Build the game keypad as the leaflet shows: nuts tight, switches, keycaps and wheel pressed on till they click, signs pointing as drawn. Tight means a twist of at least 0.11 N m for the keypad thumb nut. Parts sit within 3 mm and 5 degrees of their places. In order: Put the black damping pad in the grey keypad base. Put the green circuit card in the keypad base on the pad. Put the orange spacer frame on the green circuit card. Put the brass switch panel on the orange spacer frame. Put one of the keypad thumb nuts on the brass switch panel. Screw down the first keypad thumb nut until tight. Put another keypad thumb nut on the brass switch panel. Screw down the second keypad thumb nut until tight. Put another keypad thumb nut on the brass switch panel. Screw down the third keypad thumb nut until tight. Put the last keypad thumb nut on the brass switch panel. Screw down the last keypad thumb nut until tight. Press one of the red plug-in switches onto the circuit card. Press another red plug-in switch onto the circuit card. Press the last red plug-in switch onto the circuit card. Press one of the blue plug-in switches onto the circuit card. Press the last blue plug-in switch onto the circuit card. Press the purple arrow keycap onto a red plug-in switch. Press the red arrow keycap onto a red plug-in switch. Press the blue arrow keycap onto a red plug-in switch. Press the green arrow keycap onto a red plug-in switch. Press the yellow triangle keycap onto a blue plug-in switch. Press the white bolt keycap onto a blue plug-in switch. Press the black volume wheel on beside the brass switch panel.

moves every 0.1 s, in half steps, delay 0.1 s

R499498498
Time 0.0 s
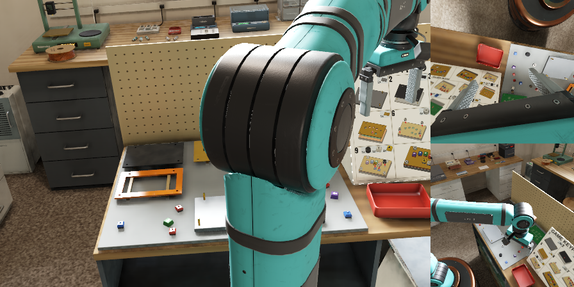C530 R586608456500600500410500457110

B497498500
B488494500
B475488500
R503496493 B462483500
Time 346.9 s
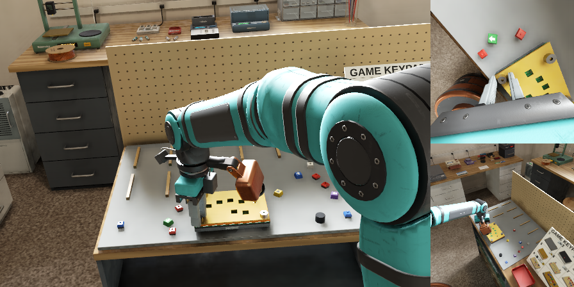C530 R485666444500600500514500599026

R500498497503362500500
R502498499503364500500
R502498499501362502500
R502498499500364500500
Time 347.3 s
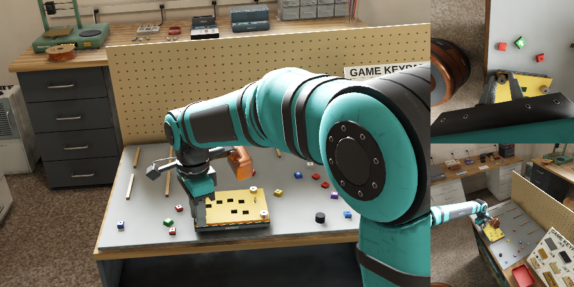C530 R485666445500600500445500583026

R502498499500362500500
R502498499500364500500
R502496499501364502500
R500498497501364502500
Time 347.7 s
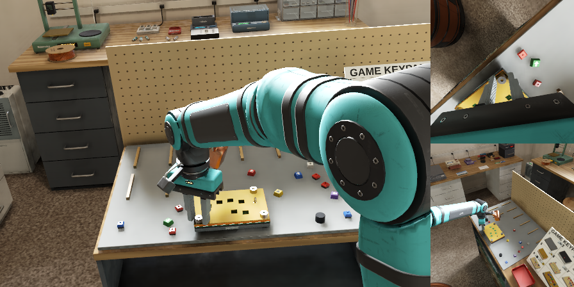C530 R485666445500600500406500534026

R500498497501362502500
R500498497501362502500
R499498498500362500500
R502496499500364500500
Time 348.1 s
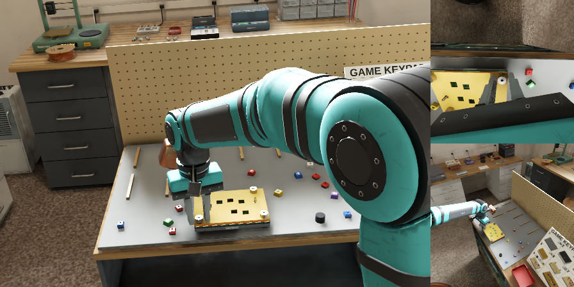C530 R485666445500600500411500454026

R502496499500364500500
R502496499501364502500
R500496497501362502500
R500496497500362500500
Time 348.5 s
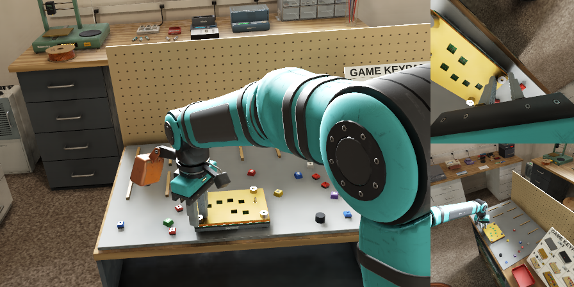C530 R484666445500600500465500406026

R500498497500362500500
R502498499500364500500
R502498499500364500500
R502498499500364500500
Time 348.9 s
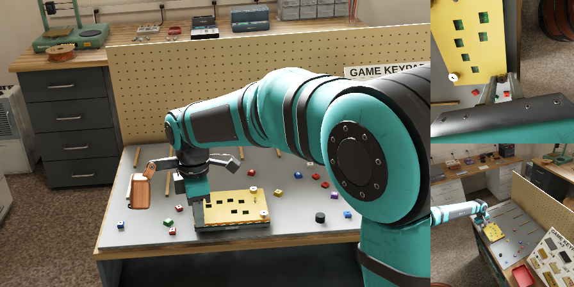C530 R484666444500600500528500404026

R502498499500364500500
R502498499500362500500
R502498499500362500500
R502498499502364499496
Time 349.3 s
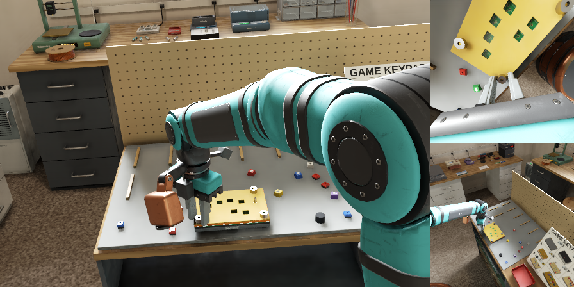C530 R484666444499600500589501455026

R502498499502382499500
R502498499502404499500
R500498497500438500500
R499498498500466500500
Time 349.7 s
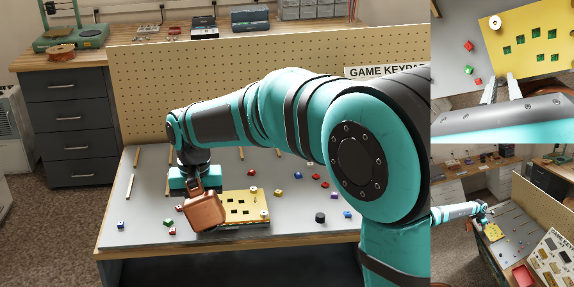C530 R485666444499600500599501515022

hold
hold
R502498499
hold
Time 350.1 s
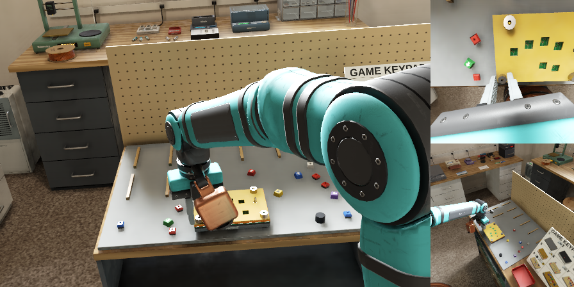C530 R485666444499600500597501525022

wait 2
R502498499500500500496
hold
R502498499500500500496
hold
R502496499500500500496
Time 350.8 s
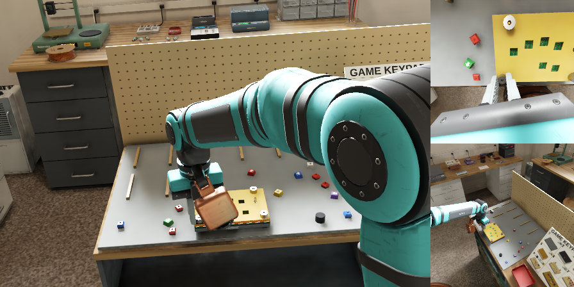C530 R485666444499600500597501525017

hold
R502498499500502500500
R500498500500518500500
R500498500500540500500
R500498500500574500500
R500498500500602500500
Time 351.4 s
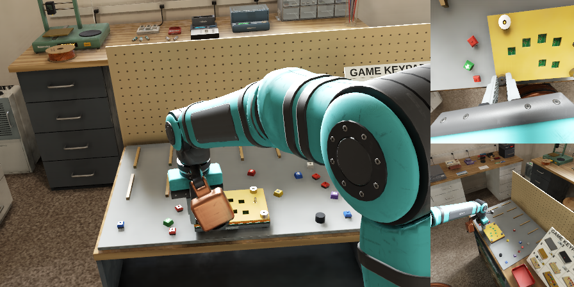C530 R485666444500600500600500509017

R500498500500624500500
R500498500500632500500
R500498500500636500500
R500496500500638500500
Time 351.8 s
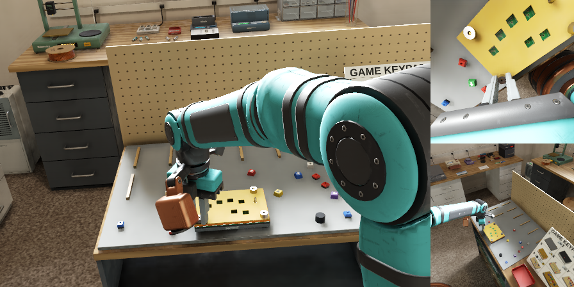C530 R484666444500600500588500453017

R500496500500638500500
R502496499501638502500
R502496499501636502500
R502496499501636502500
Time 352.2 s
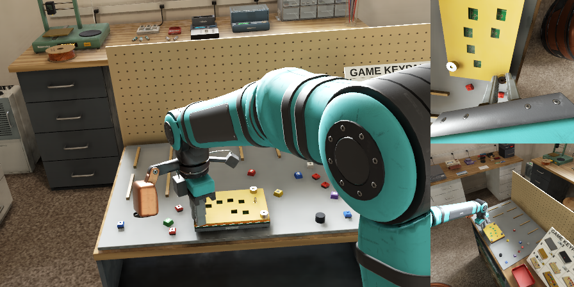C530 R484666444500600500534499406017

R502494499500636500500
R502494499500638500500
R502494499500638500500
R500496497500638500500
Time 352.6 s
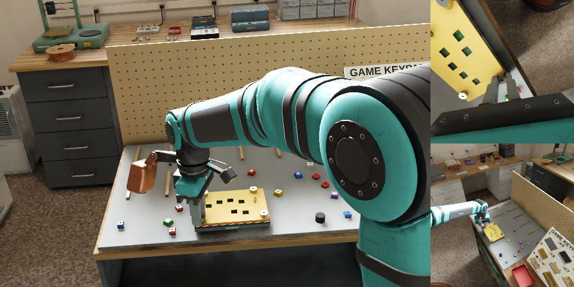C530 R484666445500600499454499411017

R500496497500636500500
R500498497500636500496
R500498497500636500500
R499498498500638500500
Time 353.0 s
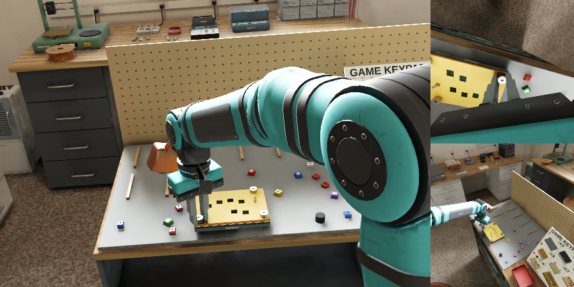C530 R485666445499600500407499464017

R499498498500638500506
R499498498499638498500
R499500498499638498500
R499500498499638498500
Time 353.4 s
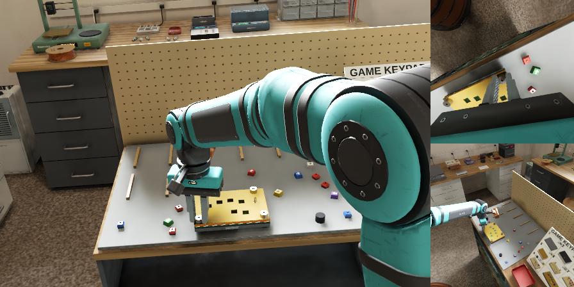C530 R485666445499600500407499535017

R500498500500638500500
R500498500500638500506
R500498500500638500500
R500498500500636500500
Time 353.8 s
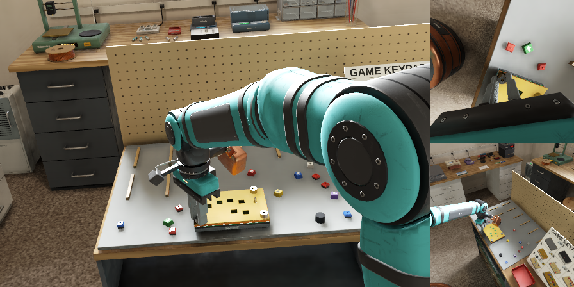C530 R485666445499600500454499589017

R499498498500636500500
R500498497500638500500
R500498497498638501500
R503498498498636501500
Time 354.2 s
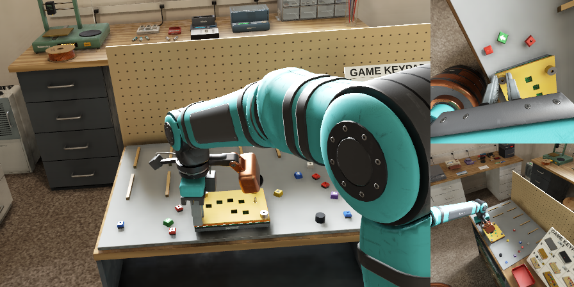C530 R485666444500600501525499597017

R502498496498618501506
R500498497498598501506
R500498497498564501500
hold
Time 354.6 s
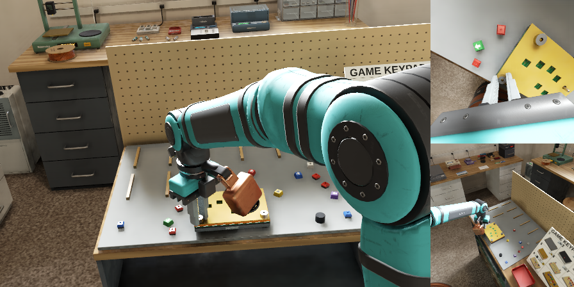C530 R485666444500600501573500568017

hold
hold
hold
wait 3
R500498497500500500515
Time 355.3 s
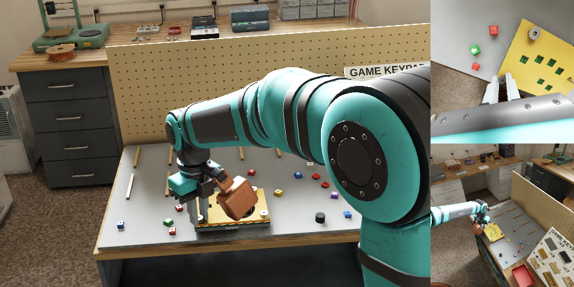C530 R485666444499600500577500563017

R500498497500500500509
hold
R500496500
R500496500500492500500
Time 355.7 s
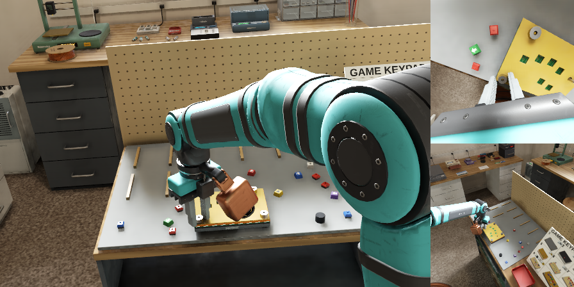C530 R485666444499600500577500563026

R500496500500474500500
R502498499500446500500
R502498499500414500500
R500498500502392499500
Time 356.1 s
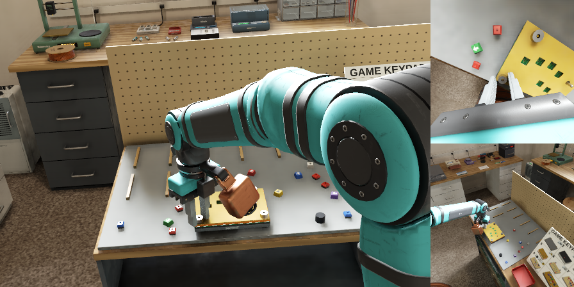C530 R485666444499600500566500575026

R499498498502378499500
R499498498502372499500
R500496497500370500500
R502496499500368500500
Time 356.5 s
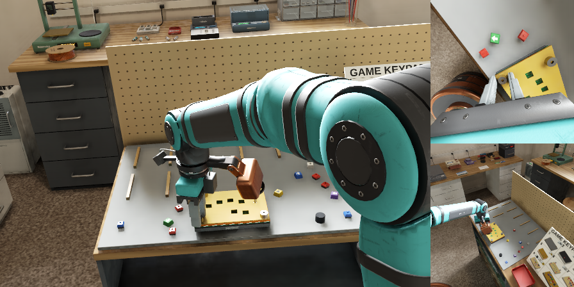C530 R485666444500600500518500598026

R500498500501368502500
R501498502501368502500
R501498502501370502500
R503496500503370500500
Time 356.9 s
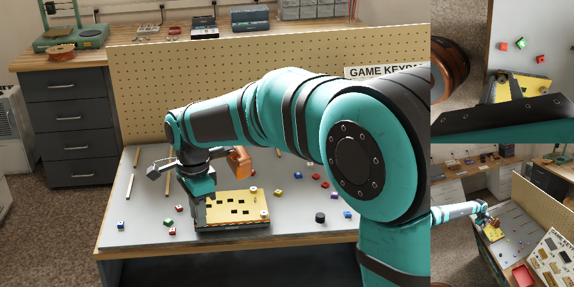C530 R485666445499600500442500582026

R502498499503370500500
R500498497503370500500
R500498497500370500500
R500498497500370500500
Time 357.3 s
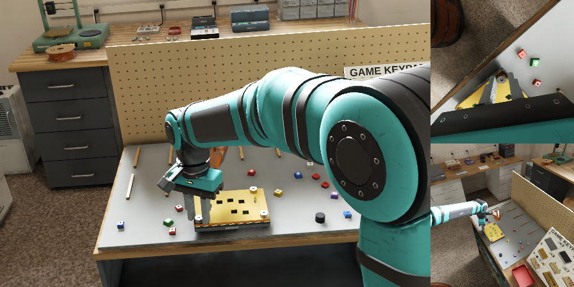C530 R485666445500600500403500526026

R500498497500368500500
R500498497501368502500
R502496499501368502500
R502496499500378500496
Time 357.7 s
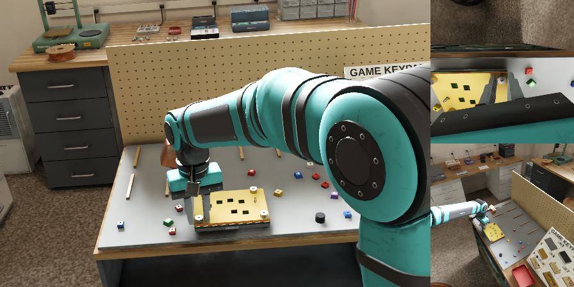C530 R484666445500600500409500458026

R502498499500396500500
R502498499500424500500
hold
R502498499500480500500
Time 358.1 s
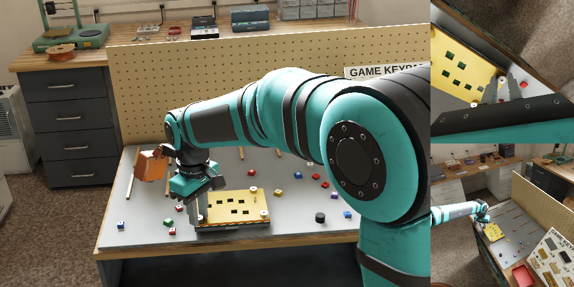C530 R484666445500600500444500417022

hold
R499498498500498500500
hold
hold
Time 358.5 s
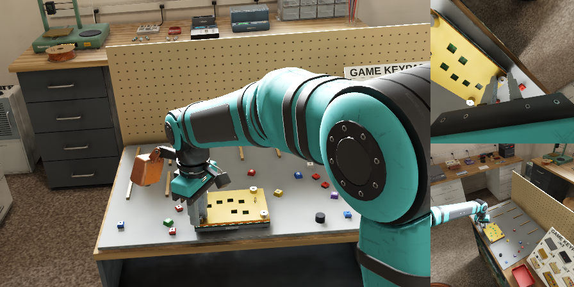C530 R484666445500600500449500414022

hold
hold
R502498499500500500496
hold
R502498499500500500496
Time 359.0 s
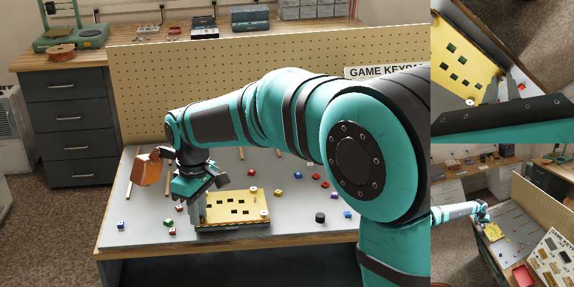C530 R484666445500600500449500414017

hold
R500498497500500500496
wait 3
R500496497500508500500
R500496497500526500500
R502496499500552500500
R502496499500584500500
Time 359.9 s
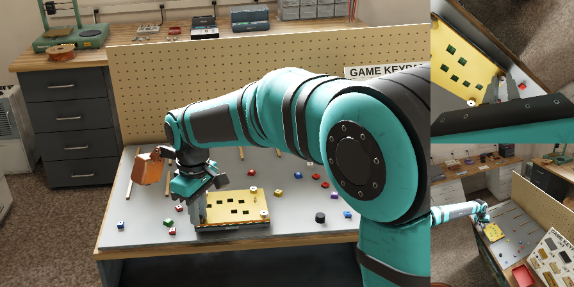C530 R484666445500600500444500417017

R502496499500606500500
R502496499500620500500
R499496498500624500500
R499496498500626500500
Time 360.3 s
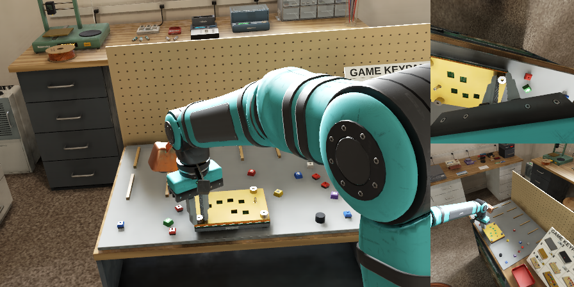C530 R485666445500600500406500466017

R499498498500626500500
R499498498500628500500
R499498498500626500500
R499498498500628500500
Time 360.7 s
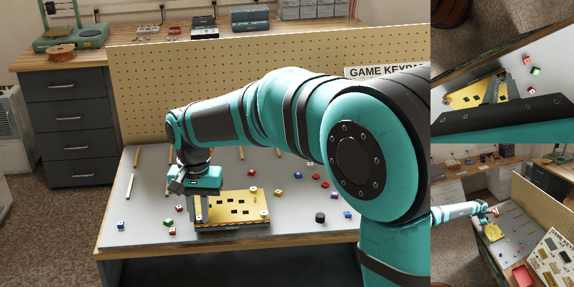C530 R485666445499600500405500532017

R499498498500626500500
R499498498500628500500
R500498497500628500500
R500498497500628500500
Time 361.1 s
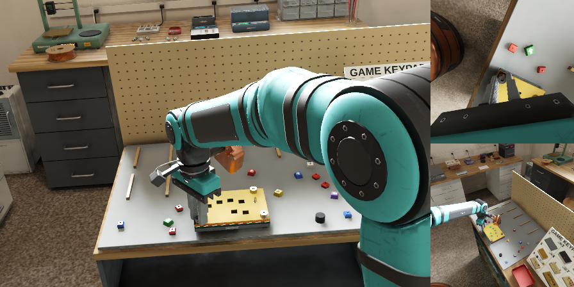C530 R485666445499600500447500584017

R502498499500618500500
R502498499500600500500
R502496499499574498500
R502496499499544498500
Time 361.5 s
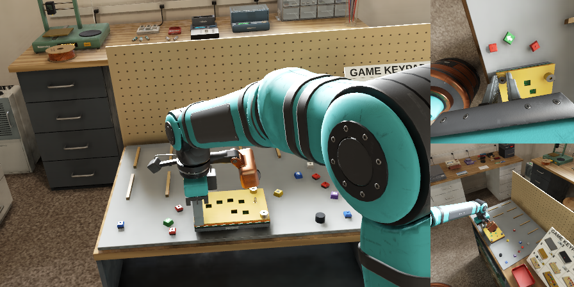C530 R485666444499600501500499600018

hold
R500498500500508500500
hold
hold
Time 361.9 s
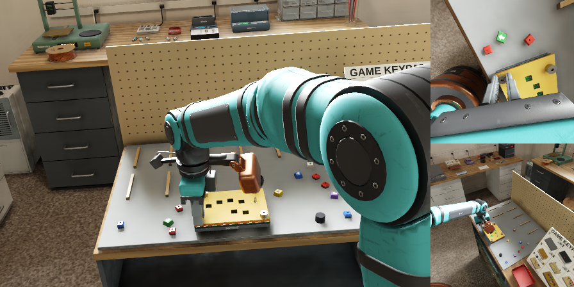C530 R485666444500600500510500600017

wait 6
R500498500501514502500
R500498500501530502500
R500498500500556500500
R502498499500576500500
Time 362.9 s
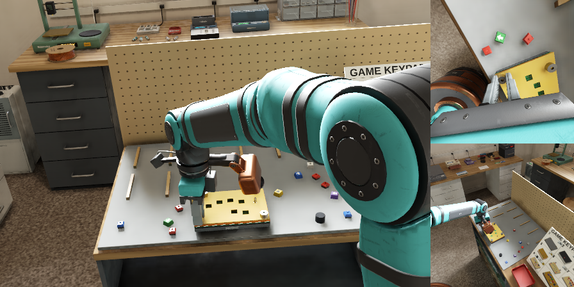C530 R485666444500600500515500599017

R502498499500590500500
R502498496500594500500
R502498496500584500500
R502498496498566501500
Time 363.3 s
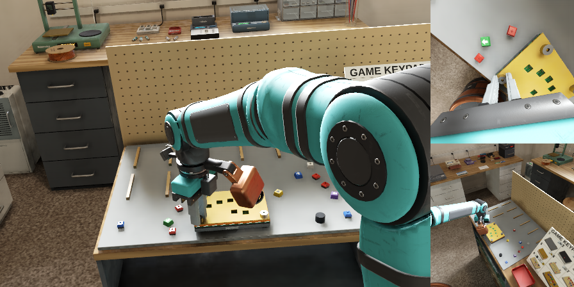C530 R485666444500600501560500580018

R500498497498542501500
hold
R502498499500510500500
hold
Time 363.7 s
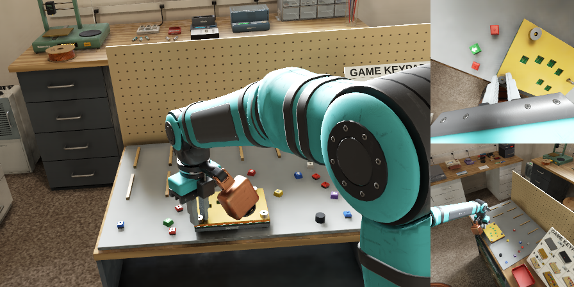C530 R485666444500600500577500564017

hold
hold
hold
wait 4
R500498497500500500515
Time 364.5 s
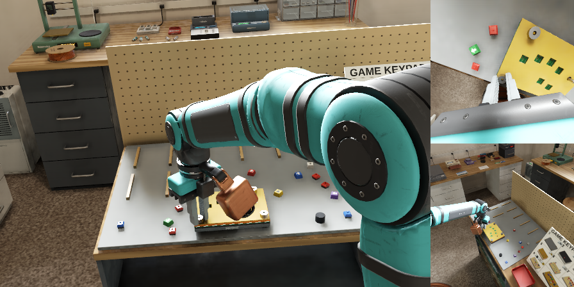C530 R485666444500600500578500563017

R500498497500500500511
hold
hold
hold
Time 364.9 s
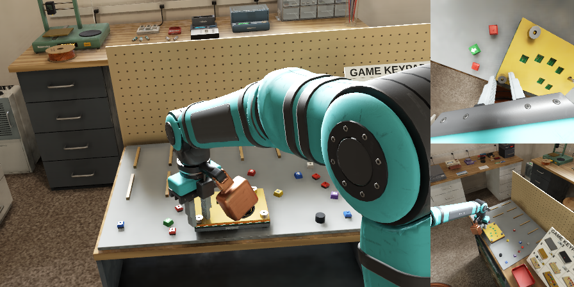C530 R485666444500600500578500563028

hold
R500492500500492500500
R498484501500484500500
R498474501500472500500
R500466500500464500500
R500466500500458500500
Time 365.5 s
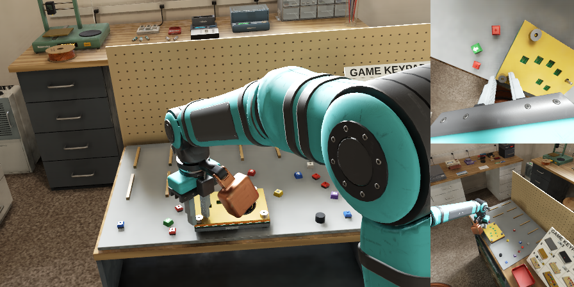C530 R485664444500600500572500570028

R500472500500454500500
R497482502500452500500
R493490507501450502500
R488496514501450502500
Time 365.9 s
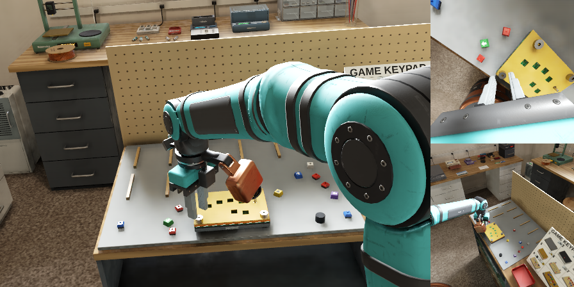C530 R485660444500600500553500585028

R482498523502450499500
R476498532502450499500
R472498540502450499500
R470500544500450500500
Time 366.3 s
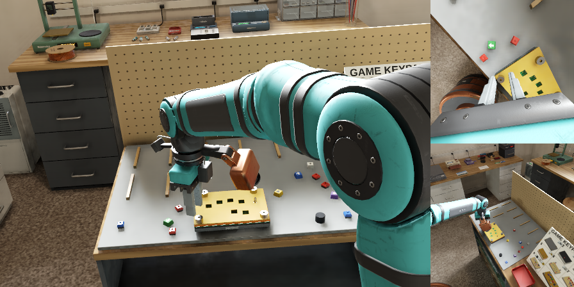C530 R482660447500600500531500595028

R468500545500450500500
R468502542500450500500
R470500541501450502500
R475504535501450502500
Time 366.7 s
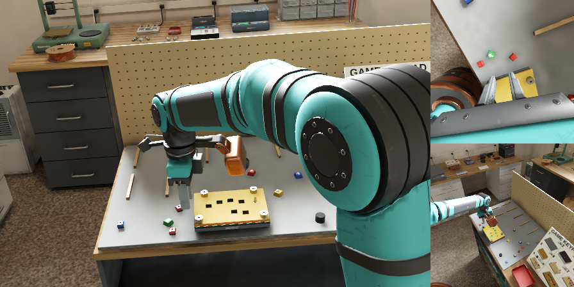C530 R477661455500600500502500600028

R479504529501450502500
R483510522501450502500
R487514519501450502500
R489520515500450500500
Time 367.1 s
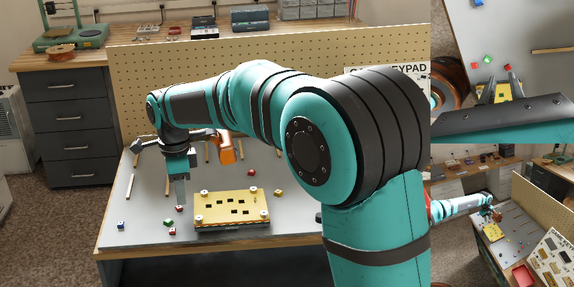C530 R474662460499600500475500597028

R491526511502454499500
R493526507502460499500
R495520503501468502500
R498512501
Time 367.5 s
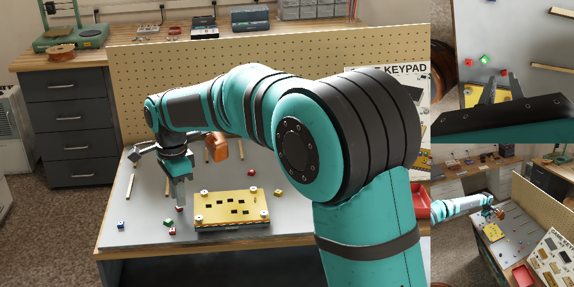C530 R472666462500600500452500588028

hold
R502500499500496500500
R502498499
hold
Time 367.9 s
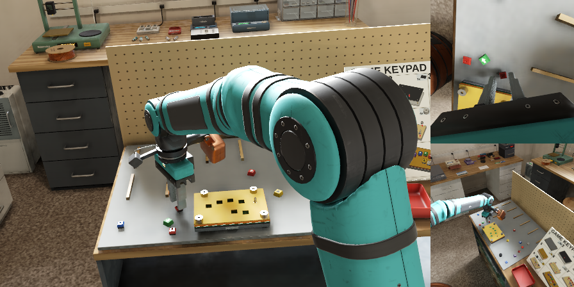C530 R472667462499600500447500585028

hold
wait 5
R500500500500502500503
R501502502500504500497
R500506503500506500496
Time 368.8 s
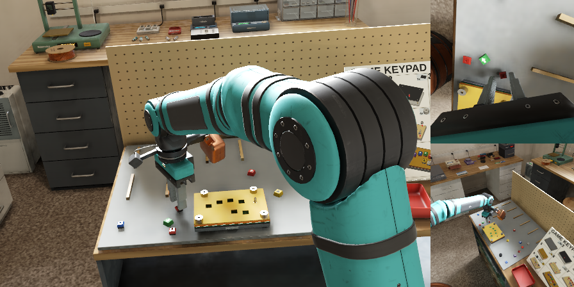C530 R472667462499600500446500584031

R501510502500506500500
R500512500500506500500
R500514500
R500512500
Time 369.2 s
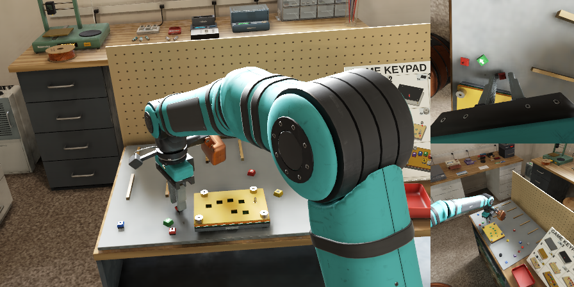C530 R472669463500600500449500586027

R500510500
R500506500500500500503
hold
R502500499500500500496
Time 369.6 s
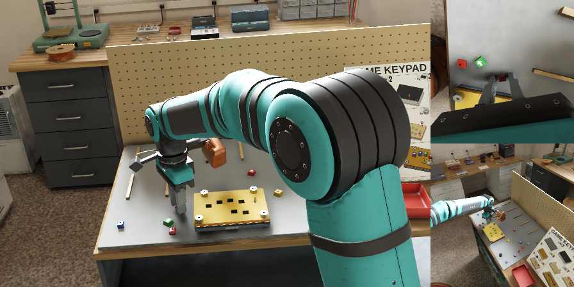C530 R472671463500600500450500587030

hold
hold
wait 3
R499496498501500502503
hold
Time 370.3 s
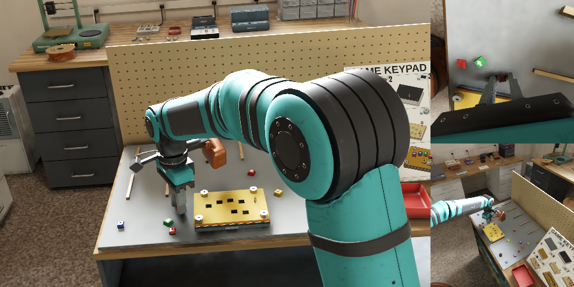C530 R472671463500600500450500587026

hold
R502498499500500500496
hold
R502498499500500500493
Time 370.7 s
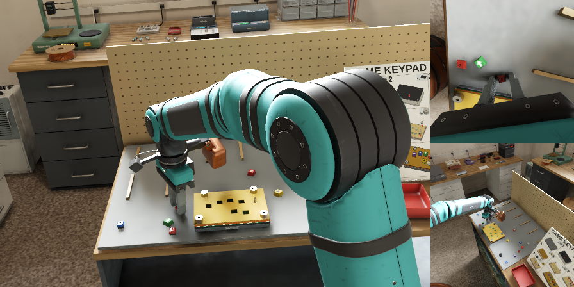C530 R472671463499600500450500587025

hold
R502496499502500499493
hold
hold
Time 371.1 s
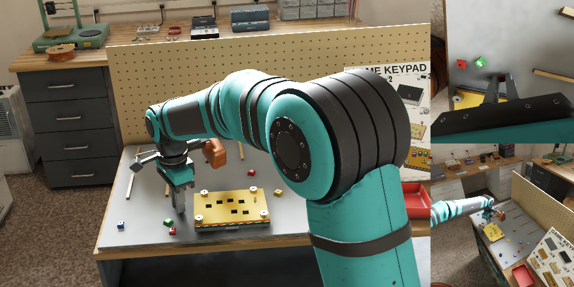C530 R472671463499600500450500587015

R500498497500500500500
R499498498500500500494
R499498498500500500504
hold
R502498499
